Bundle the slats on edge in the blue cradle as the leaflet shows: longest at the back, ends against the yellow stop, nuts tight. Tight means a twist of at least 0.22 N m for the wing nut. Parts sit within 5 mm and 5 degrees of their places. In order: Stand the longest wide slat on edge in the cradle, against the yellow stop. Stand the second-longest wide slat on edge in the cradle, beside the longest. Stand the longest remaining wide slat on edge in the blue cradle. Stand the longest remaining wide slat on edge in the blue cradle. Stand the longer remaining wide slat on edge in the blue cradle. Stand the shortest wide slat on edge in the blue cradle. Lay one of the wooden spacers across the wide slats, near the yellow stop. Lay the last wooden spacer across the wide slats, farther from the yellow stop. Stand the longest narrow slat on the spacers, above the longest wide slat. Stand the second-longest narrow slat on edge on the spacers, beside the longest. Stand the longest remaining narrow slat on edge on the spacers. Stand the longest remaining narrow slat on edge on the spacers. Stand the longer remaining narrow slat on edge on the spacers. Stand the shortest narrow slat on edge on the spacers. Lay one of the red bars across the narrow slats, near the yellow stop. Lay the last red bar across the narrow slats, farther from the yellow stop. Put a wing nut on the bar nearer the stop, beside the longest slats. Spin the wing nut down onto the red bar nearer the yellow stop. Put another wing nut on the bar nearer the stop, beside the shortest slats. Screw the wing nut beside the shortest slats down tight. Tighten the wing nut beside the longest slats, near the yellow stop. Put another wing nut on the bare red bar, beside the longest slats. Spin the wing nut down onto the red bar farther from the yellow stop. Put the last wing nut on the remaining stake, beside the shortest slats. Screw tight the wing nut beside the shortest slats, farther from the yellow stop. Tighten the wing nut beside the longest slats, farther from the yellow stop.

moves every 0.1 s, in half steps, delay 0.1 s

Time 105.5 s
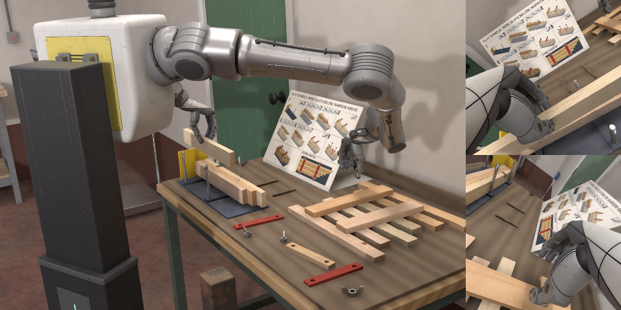C518 R581652640491600503462494592054t513516634i525586635m507586635r489586631e569559549 L467631693505599491412500453013t516465634i525437635m506437635r489438631e356584709

R515542502486484500500 Lt500476491m500506498
R500526500493494500500 Lt500474490i498514495
R496510500497498498500 Lt500473489i498515494m500507497
L496498500t500473489
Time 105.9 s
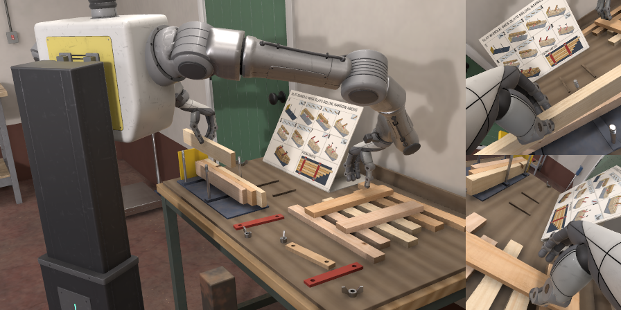C518 R584658640491599495455500589054t513516634i525586635m507586635r489586631e569563557 L467631693504599491412500453013t516465633i524436635m506437635r489438631e356584709

Lt500474490
Lt500474490
Lt500474490
R496498500 L498498499t500474490
